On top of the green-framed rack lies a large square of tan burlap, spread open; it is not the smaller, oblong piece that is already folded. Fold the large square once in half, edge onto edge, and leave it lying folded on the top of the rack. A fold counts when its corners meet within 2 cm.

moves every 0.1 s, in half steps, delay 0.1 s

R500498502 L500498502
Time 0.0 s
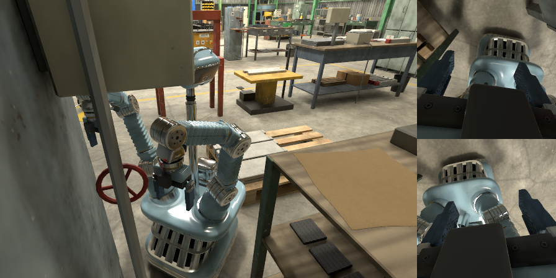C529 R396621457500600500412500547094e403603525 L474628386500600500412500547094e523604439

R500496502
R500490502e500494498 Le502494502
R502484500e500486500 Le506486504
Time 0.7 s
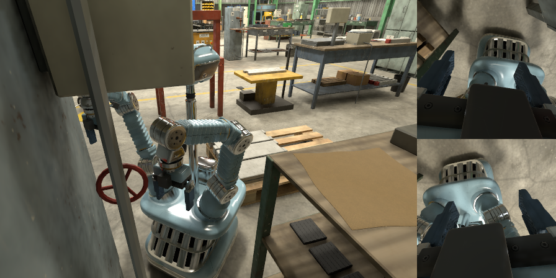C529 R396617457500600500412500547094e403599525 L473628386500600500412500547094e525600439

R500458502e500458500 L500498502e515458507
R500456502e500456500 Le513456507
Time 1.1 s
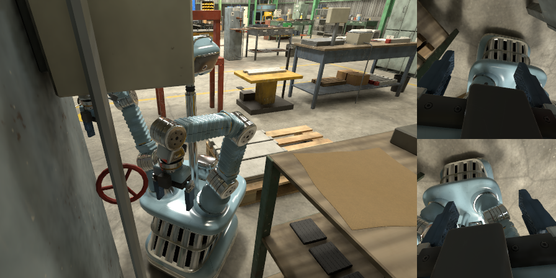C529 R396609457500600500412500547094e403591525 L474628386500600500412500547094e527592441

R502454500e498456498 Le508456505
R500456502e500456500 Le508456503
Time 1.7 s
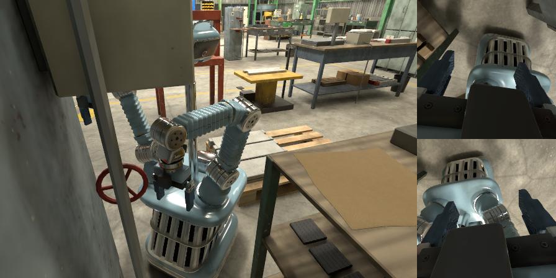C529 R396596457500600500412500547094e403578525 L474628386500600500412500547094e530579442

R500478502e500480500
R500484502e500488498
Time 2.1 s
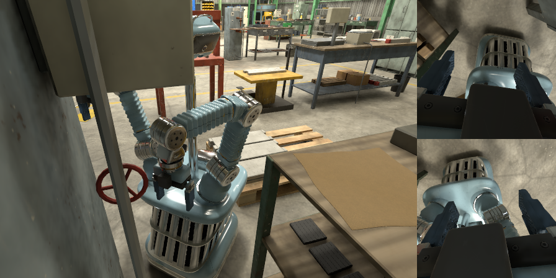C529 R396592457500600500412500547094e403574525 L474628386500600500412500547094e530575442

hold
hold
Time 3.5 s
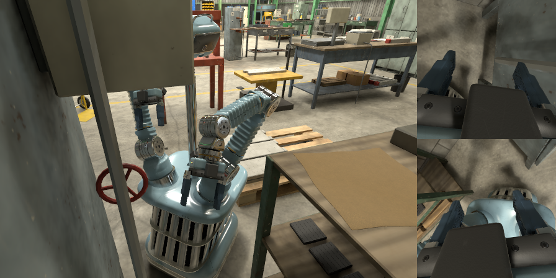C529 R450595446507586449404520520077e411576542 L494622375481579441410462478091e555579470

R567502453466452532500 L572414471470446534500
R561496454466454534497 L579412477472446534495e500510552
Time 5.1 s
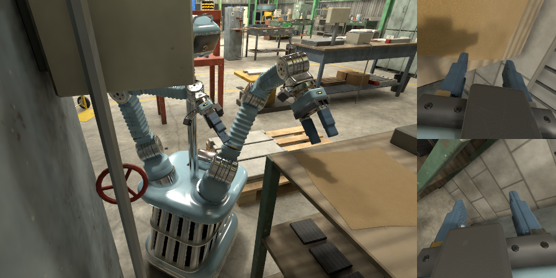C529 R516594427546539420479417448067e412573498 L581581392526572436526430433055e551582495

R598514529474454524500 L551550513
R582516528479462517500 L535534508
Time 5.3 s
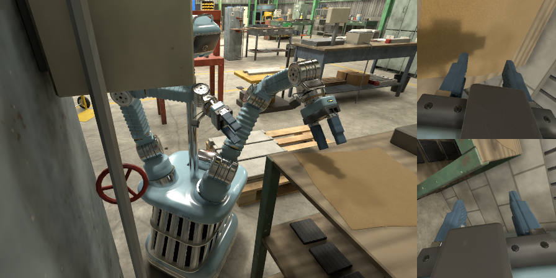C529 R528596430555536425497411455067e416574492 L588587394525574437527433431055e553584496

R562514522485474511500 L516516503
R543510515490484507500
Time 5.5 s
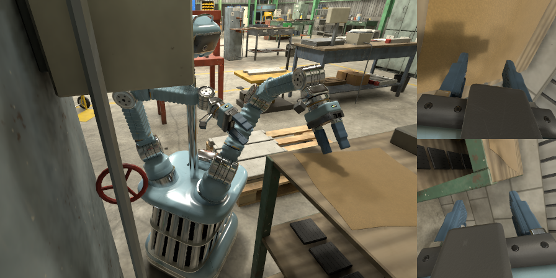C529 R536598433562535430507408461067e419574487 L591590394525574438527433431055e555585497

R523504508496492502500 L498498502
hold
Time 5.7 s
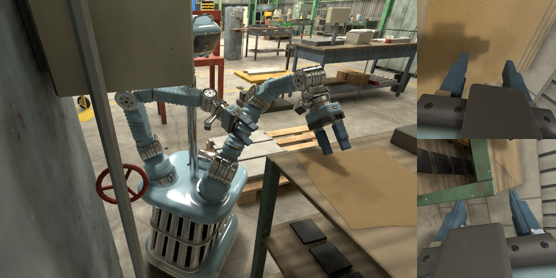C529 R540599434565534432511407464067e422575485 L591591394525574438527433431055e555585497

hold
hold
hold
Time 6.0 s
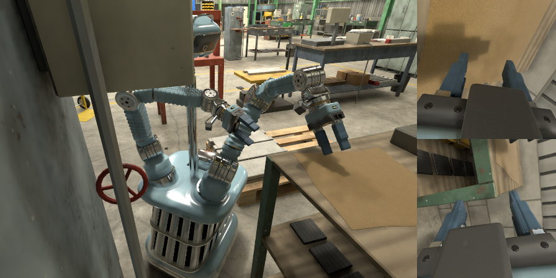C529 R540599434565534432511407464067e423575484 L591591394525574438527433431055e555585498

hold
R498496502 L498492502
R496494502
hold
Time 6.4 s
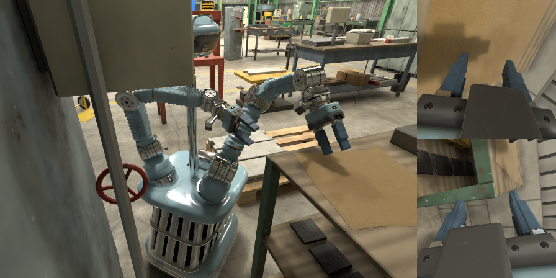C529 R540599434565534432511407464067e422575484 L591590394525574438527433431055e555585497

hold
hold
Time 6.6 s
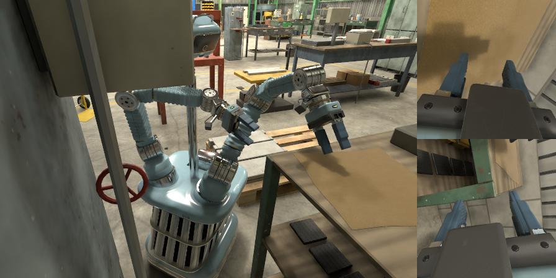C529 R540598434565534432511407464067e422575485 L591590394525574438527433431055e555585497

L500500502
L502502504
L504504506
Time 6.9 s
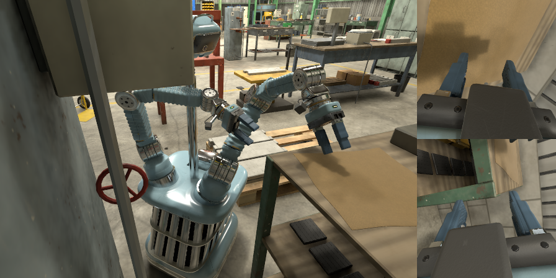C529 R540598434565534432511407464067e422575485 L591590394525574438527433431055e555585497

L504506506
L506506506
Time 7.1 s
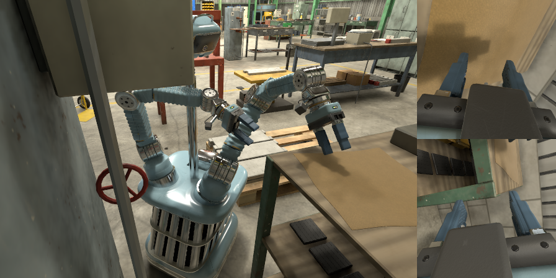C529 R540598434565534432511407464067e422575485 L592591395525574438527433431055e555586498

L506506504
L504506504
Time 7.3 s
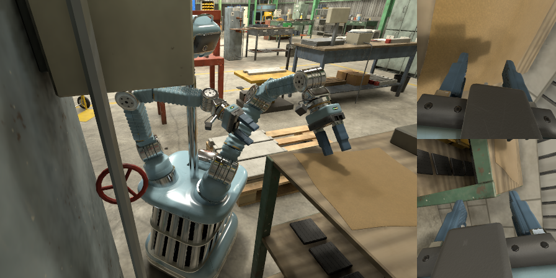C529 R540598434565534432511407464067e422575485 L593592395525574438527433431055e555586499

L504506504
L504506506
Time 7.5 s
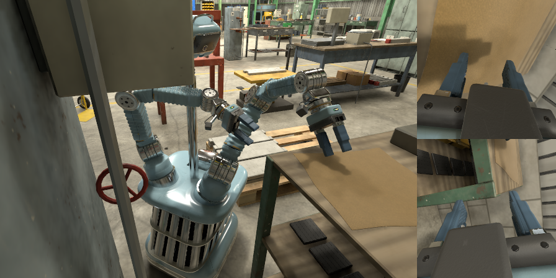C529 R540598434565534432511407464067e422575485 L593593395525574438527433431055e556586499

L502508504
L498510502
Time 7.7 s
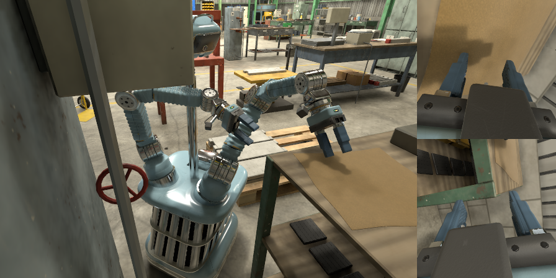C529 R540598434565534432511407464067e422575485 L594594396525574438527433431055e556587499

L498510500
L498508502
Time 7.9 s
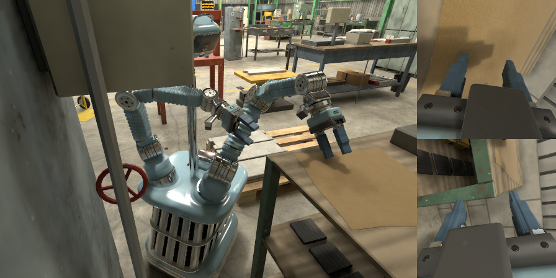C529 R540598434565534432511407464067e422575485 L594595396525574438527433431055e556587500

L498508502
L498496500
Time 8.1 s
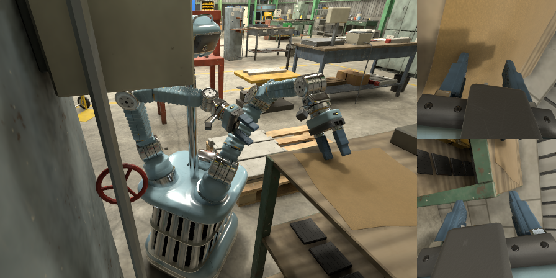C529 R540598434565534432511407464067e422575485 L594596396525574438527433431054e556587501

L500496500
hold
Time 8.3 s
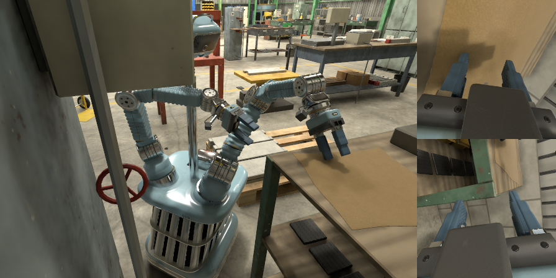C529 R540598434565534432511407464067e422575485 L594596396525574437527433431054e556587501

hold
hold
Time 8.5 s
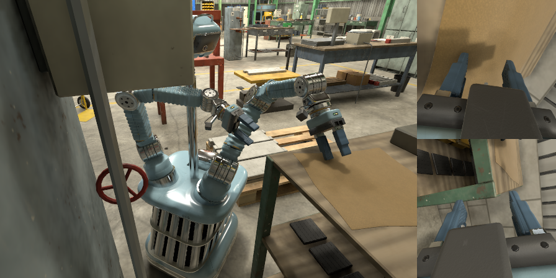C529 R540598434565534432511407464067e422575485 L594596396525574438527433431054e556587500

hold
L498498502
L496500504
L487500511500496500500
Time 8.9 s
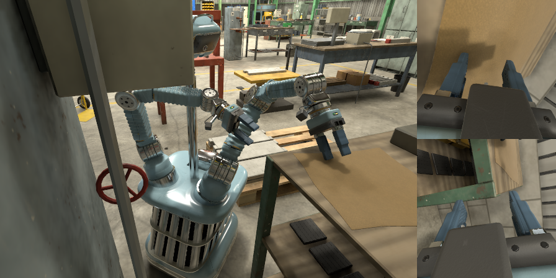C529 R540598434565534432511407464067e422575485 L594596396525574438527433431054e556587500

L473500522500490500500
L458500535502484500500
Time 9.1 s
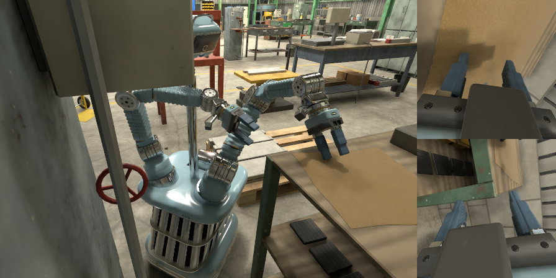C529 R540598434565534432511407464067e422575485 L593596397526574438529433432054e555587501

L451500541502480500500
L447500546500480500500
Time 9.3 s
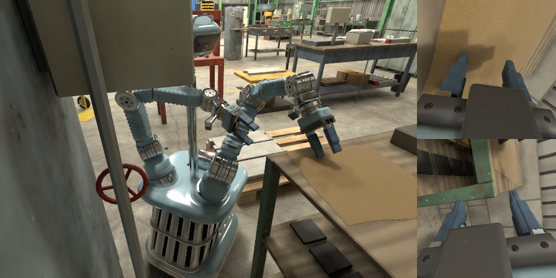C529 R540598434565534432511407464067e422575485 L588596401530574440532433433054e551587504

L451498541500482502500e462504535
L460500535500486502500
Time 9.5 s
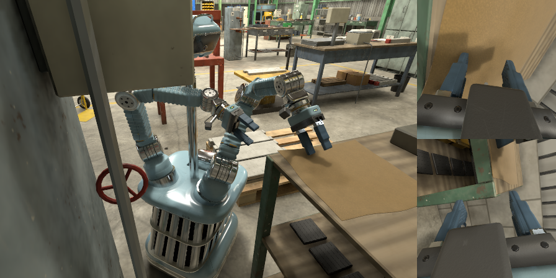C529 R540598434565534432511407464067e422575485 L583596405534574442537433436054e546587508

L473500522500490500500
L485500513
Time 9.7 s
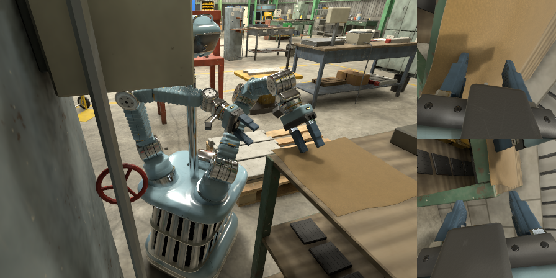C529 R540598434565534432511407464067e422575485 L580596408537574443540433438054e543587511

hold
hold
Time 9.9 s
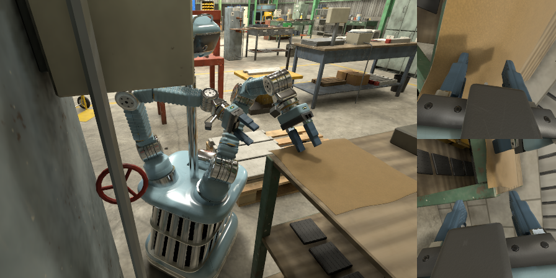C529 R540598434565534432511407464067e422575485 L579596409538574444541432439054e541587513

hold
hold
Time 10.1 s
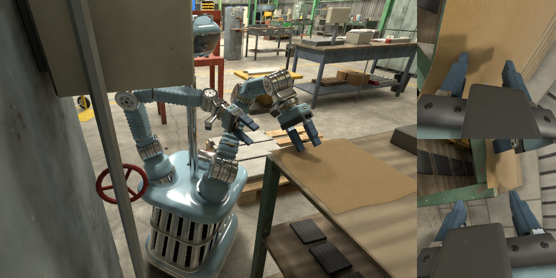C529 R540598434565534432511407464067e422575485 L579596409538574444541433439054e541587513

L503484510
L508468524500500500503
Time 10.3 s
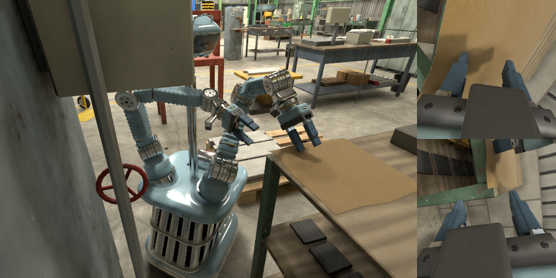C529 R540598434565534432511407464067e422575485 L579596410538574444541433438054e541587513

L521464547498500498500
L534472564498498494500
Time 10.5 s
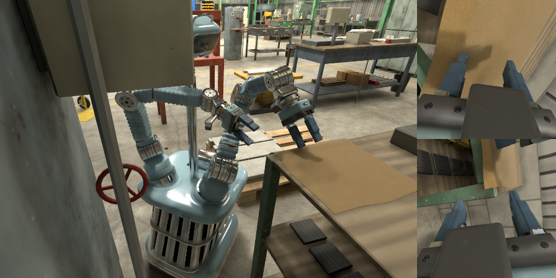C529 R540598434565534432511407464067e422575485 L580593412538574444541433439057e541588513

L549488577493498490500e502540552
R500498500 L556502580489496485503e502554562
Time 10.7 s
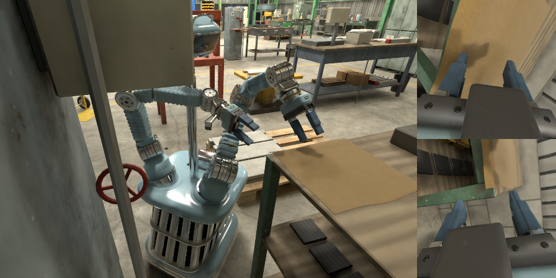C529 R540598434565534432511407464067e422575485 L584591419540572443540431440057e541590516

R510502495 L562514580487496481500
R519508487 L563522574487496479500
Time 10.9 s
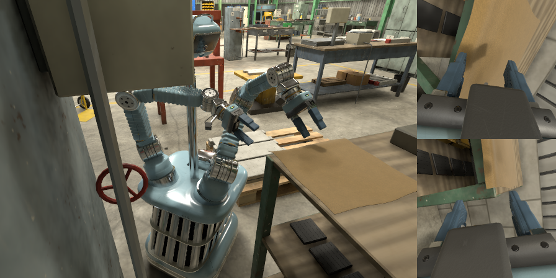C529 R540598434565534432511407464067e422575485 L590592428544567441536426443060e541595523

R528514476 L567530568484496475500
R534516470 L566536560482494473504e492580563
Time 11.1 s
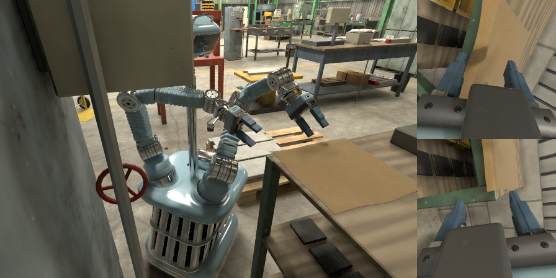C529 R543600432565534432511407464067e424576483 L597595435550561438531421448060e541602529

R540518463 L565538546480494473500e496580554
R539516459 L562536530480494473500e497570542
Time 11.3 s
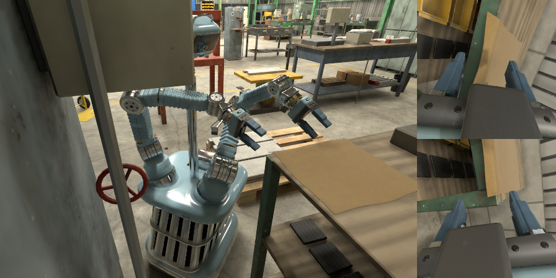C529 R547602429565534432511407464067e428577479 L604599441557551435524415454064e540610536

R533512458 L553528506484494477500e500544524
R524504464 L539518487489496483500
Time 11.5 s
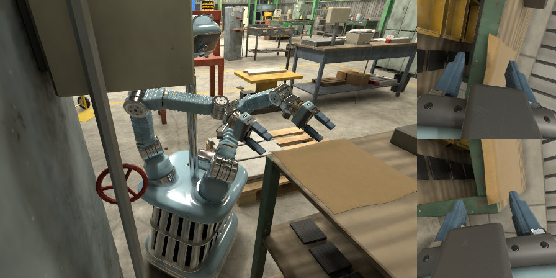C529 R551604425565534432511407464067e432579475 L611603443562541433517410460064e540618541

R514500471 L526508474495498490500
R509498479 L514500473498500496503
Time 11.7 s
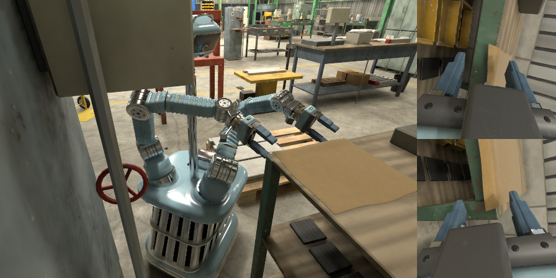C529 R553605421565534432511407464067e435581472 L615605441565536432513408463064e540620542

L505496484
L500496494
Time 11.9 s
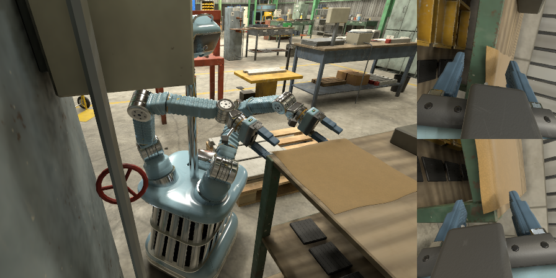C529 R554605419565534432511407464067e436582471 L616605438565535432512408464067e541619541

R498496500
R498496500
